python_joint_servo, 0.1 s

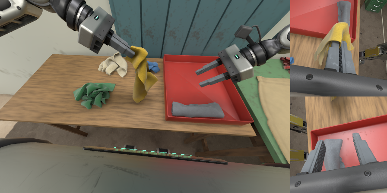R joints 60 71 -58 114 119 -69 -57, 381 -183 997, -2 70 -71, 100 3 1, 50. L joints 85 60 -73 119 123 -58 -37, 375 74 1090, 0 -79 -61, -100 0 0, 2. Torso joints 410. Base. Head 5 58. Camera 109 6 1268, 53 5 -85, 9 -100 0
right.servo_j([1.039, 1.242, -1.015, 1.993, 2.072, -1.206, -0.996])
right.gripper.move(0.050)
left.servo_j([1.485, 1.049, -1.275, 2.083, 2.144, -1.006, -0.639])
left.gripper.move(0.002)
torso.move(0.410)
base.move(0.000, 0.000, 0.000)
head.move(0.088, 1.011)

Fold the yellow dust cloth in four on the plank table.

right.servo_j([1.040, 1.242, -1.014, 1.993, 2.073, -1.206, -0.996])
left.servo_j([1.531, 1.017, -1.228, 2.021, 2.192, -1.060, -0.612])
left.gripper.move(0.000)
